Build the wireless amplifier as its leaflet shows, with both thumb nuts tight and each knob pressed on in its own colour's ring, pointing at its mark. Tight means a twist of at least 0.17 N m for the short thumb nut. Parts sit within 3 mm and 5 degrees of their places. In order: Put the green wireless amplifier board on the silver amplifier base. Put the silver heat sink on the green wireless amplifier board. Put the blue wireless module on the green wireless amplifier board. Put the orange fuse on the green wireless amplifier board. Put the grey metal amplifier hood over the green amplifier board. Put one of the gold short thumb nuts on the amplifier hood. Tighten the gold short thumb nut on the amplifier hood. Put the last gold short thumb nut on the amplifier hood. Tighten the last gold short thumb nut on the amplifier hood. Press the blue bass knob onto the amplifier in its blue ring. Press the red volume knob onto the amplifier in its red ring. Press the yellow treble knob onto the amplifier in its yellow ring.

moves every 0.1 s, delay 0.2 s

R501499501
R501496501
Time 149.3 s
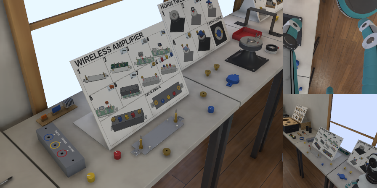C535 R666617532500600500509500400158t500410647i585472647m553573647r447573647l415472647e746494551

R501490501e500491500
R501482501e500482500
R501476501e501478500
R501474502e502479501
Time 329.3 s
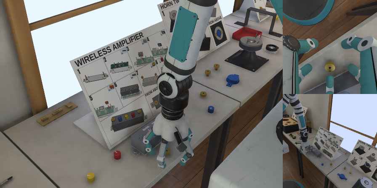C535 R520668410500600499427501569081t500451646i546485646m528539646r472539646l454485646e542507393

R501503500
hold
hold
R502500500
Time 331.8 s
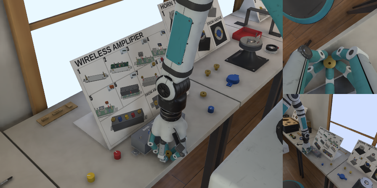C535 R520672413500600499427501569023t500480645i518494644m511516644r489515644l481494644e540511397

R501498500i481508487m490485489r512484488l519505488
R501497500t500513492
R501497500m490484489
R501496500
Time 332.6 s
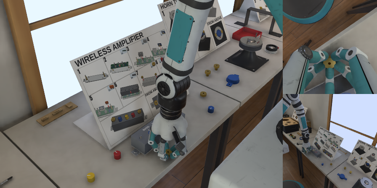C535 R520671413500600499427501569018t500482644i517494644m509514643r490513644l483495643e541510396

R501484500
R501484500
R501484500
R501486500
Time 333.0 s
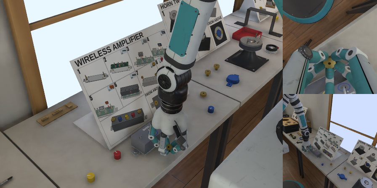C535 R520665413500600499427500569018t500482644i517494644m509514643r490513644l483495643e545506392

R501490501
R501494501
hold
Rt500513493l519504488
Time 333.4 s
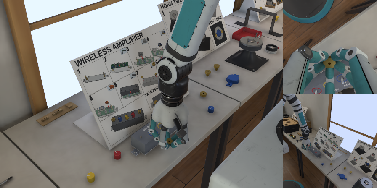C535 R520659414500600499427500569018t500482644i517494644m509514643r490513644l483495643e549502389

hold
hold
R500498500501497500500
R499497500501493500500
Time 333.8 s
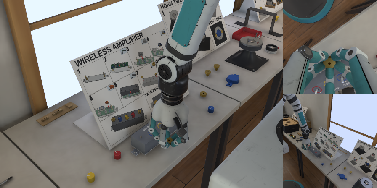C535 R520659414500600499427501569018t500481644i517494644m509514643r490513644l483495644e549502389

R497497500500490500500
R496496501500487500500
R496496501500484499500
R495496501500482499500
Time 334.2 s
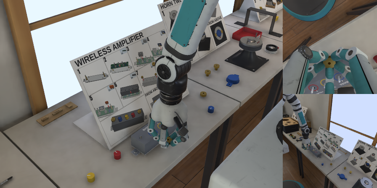C535 R519658414500600500422500563018t500481644i517494644m509513643r490513644l483494644e549502388

R495497501500482500500m491484489r512484487
R495497501500482500500
R495497501500482499500
R495498501499482499500
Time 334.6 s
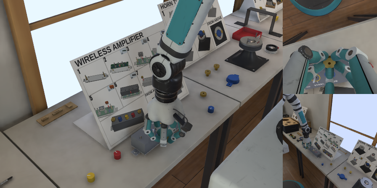C535 R516657414501600500409501542018t500481644i517494644m509513643r490513644l483494644e549502387

R495498502499482500500
R496497502500482500500
R496498501500482500500
R495498501500482500500
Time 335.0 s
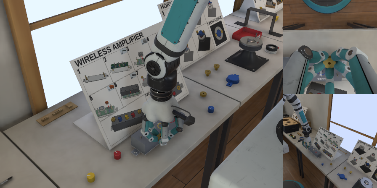C535 R513656415502600500401502511018t500481644i517494644m509513643r490513643l483494644e548502387

R495498502500482499500
R496498502500482499500
R496499502500482500500
R496499502500482500500
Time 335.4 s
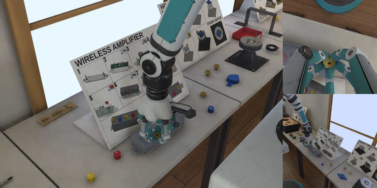C535 R510656416503600501401503483018t500481644i517494644m509513643r490513643l483494644e547503387

R496499502500482500500
R496499502500482500500
R496499502500482500500i481508487m492483489l520503488
R496499502500482500500
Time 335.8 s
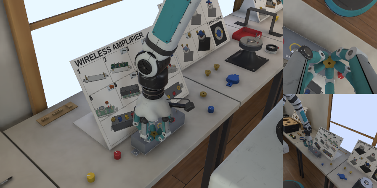C535 R508655416503600502409504460018t500481644i517494644m509513643r490513643l483494644e545503387

R496499502501482499500
R496499503501482499500
R496499503500482500500
R496499503499483500500
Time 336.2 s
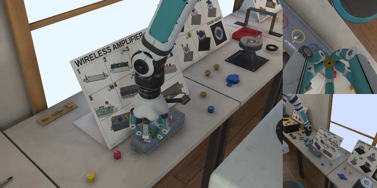C535 R506655418504600503426505433018t500481644i517494644m510513643r490513643l483494644e544504387

R497500502500483500500
R497500502500482500500
R496499503500482499500
R496500504500482499500
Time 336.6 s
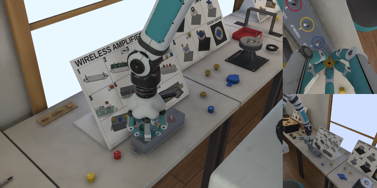C535 R504655419503600503444505417018t500481644i517494644m510513643r490513643l483494644e543505387

R497500503500482500500
R497500503500482500500
R497501503500482500500
R497501502500482500500
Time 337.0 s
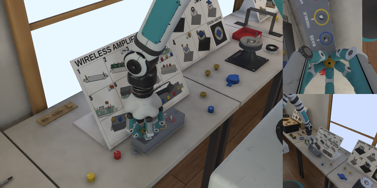C535 R501656420503600505473505404018t500481644i517494644m510513643r490513643l483494644e542506388

R498501502500482500500
R499501501500482499500
R501501500500484499500
R501501500500486500500
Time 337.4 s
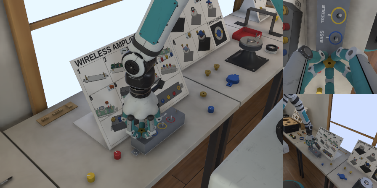C535 R499657421502600505501505400018t500481644i517494644m510513643r490513643l483494644e541506389

R502501500500488500500
R502501500500490500500
R501501500500493500500
R501501500500495500500
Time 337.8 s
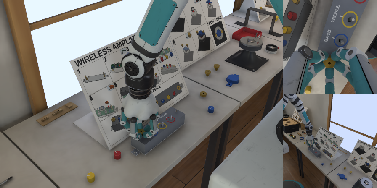C535 R499658421502600506523505403018t500481644i517494644m510513643r490513643l483494644e540507389

hold
hold
hold
R501499500
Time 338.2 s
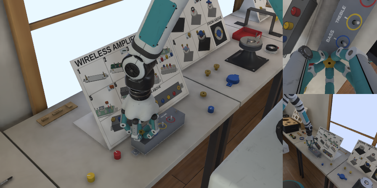C535 R499658421502600506531505405018t500481644i517494644m510513643r490513643l483494644e540507389

hold
R501500500
hold
R501501500t500514492i480508487m492484489r511484488l519504488
hold
R501500500
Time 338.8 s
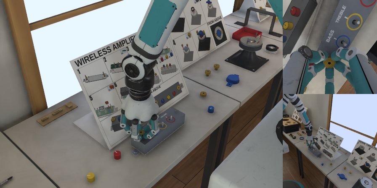C535 R499659421502600506531505405018t500481644i517494644m510513643r490513643l483494644e540507389

R501500500
R501501500
hold
hold
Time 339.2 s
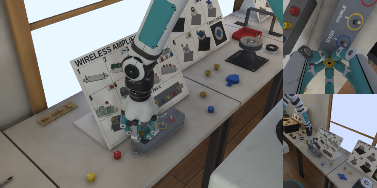C535 R499659421502600506531505405018t500481644i517494644m510513643r490512643l483494644e539508389

hold
R501500501
hold
R502501500
hold
R501500500
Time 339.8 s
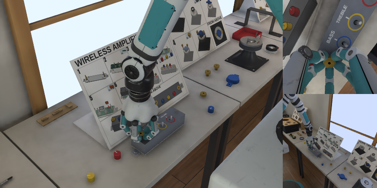C535 R499660421502600506531505405018t500481644i517494644m510513643r490512643l483494644e539508390

R501500500
hold
hold
R501500500500503500500
R501500500500507500500
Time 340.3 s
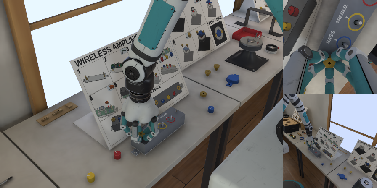C535 R499661421502600506531505405018t500481644i517494644m510513643r490512643l483494643e538509390

R501500501500511500500
R501500501500514500500
R501500500500516500500
R501500500500518501500
